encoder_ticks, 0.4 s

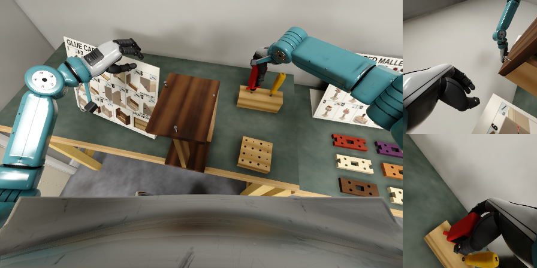R joints 67 31 -77 67 43 -52 44, 630 -220 982, 2 -2 -100, 100 4 2, 76, tips 15 2 124, 21 92 125, 5 92 125. L joints 16 31 -5 103 89 -42 -64, 534 196 1120, 63 -42 -65, -32 62 -72, 21, tips 15 -29 124, 21 -64 126, 4 -65 125. Torso joints 442. Base. Head 0 62. Camera 95 0 1479, 47 0 -88, 0 -100 0
2808,2401,1171,2815,2541,1462,2553,76,15,2,124,21,92,125,5,92,125,2226,2404,1986,3225,3059,1572,1316,21,15,-29,124,21,-64,126,4,-65,125,442,0,0,2048,2048,2755

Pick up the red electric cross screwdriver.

2821,2414,1179,2805,2620,1477,2453,77,15,1,124,21,92,125,5,92,125,2226,2404,1986,3225,3058,1572,1317,21,15,-28,125,21,-64,126,4,-65,125,442,0,0,2048,2049,2754
